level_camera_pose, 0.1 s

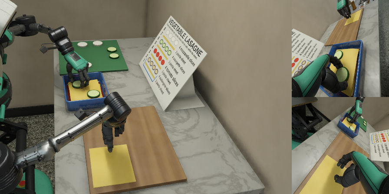R -77 703 718, 4 99 -17, -22 17 96, 27, tips 15 25 125, 24 68 125, 6 68 125, -10 41 66, -21 39 60. L -258 722 1112, 1 100 0, -85 1 53, 48, tips 15 -15 124, 24 -77 125, 6 -79 125, -9 -41 61, -21 -40 55. Base. Camera 771, 4 57 82, 100 -6 0
R481676429504599483478517596027t500500500i500500500m500500500r500500500l500500500 L436681528501600500415501553048t500500500i500500500m500500500r500500500l500500500 B500500500

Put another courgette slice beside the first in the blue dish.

L435681528501600500415501553033t500496500i500502500m500502499
